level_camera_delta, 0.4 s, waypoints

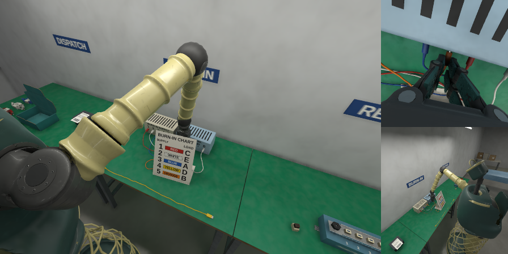R -6 883 824, 1 100 0, 91 0 -41, 10. Base. Camera 945, 3 65 76, 100 -5 0

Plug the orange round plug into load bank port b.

R502500506500499501490 B500500500
